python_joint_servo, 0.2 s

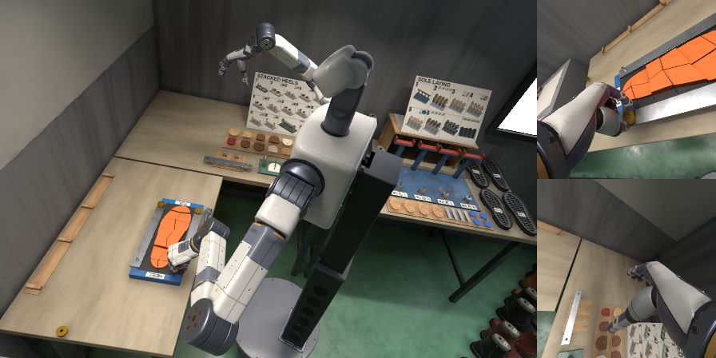R joints 72 62 -43 112 -112 94 -141, 538 -317 432, 0 0 -100, 100 0 0, 96, tips 15 -12 123, 21 106 124, 4 106 125, -13 107 122, -28 104 102. L joints 6 62 -54 131 0 -85 101, 349 294 54, 0 0 -100, -83 -56 0, 4, tips 1 -33 124, 28 -59 126, 7 -45 70, -10 -42 62, -22 -41 56. Torso joints 816. Camera -39 786 1066, 22 -70 -68, -89 -43 16
right.servo_j([1.261, 1.088, -0.754, 1.960, -1.961, 1.645, -2.457])
right.gripper.move(0.096)
right.move_thumb(0.015, -0.012, 0.123)
right.move_index(0.021, 0.106, 0.124)
right.move_middle(0.004, 0.106, 0.125)
right.move_ring(-0.013, 0.107, 0.122)
right.move_little(-0.028, 0.104, 0.102)
left.servo_j([0.097, 1.083, -0.944, 2.292, 0.008, -1.487, 1.766])
left.gripper.move(0.004)
left.move_thumb(0.001, -0.033, 0.124)
left.move_index(0.028, -0.059, 0.126)
left.move_middle(0.007, -0.045, 0.070)
left.move_ring(-0.010, -0.042, 0.062)
left.move_little(-0.022, -0.041, 0.056)
torso.move(0.816)

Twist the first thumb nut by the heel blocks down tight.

right.servo_j([1.261, 1.087, -0.755, 1.960, -1.961, 1.646, -2.457])
left.servo_j([0.096, 1.085, -0.944, 2.291, 0.008, -1.484, 1.766])
left.move_thumb(-0.004, -0.032, 0.124)
left.move_index(0.031, -0.060, 0.126)
left.move_middle(0.007, -0.045, 0.069)
left.move_ring(-0.010, -0.042, 0.061)
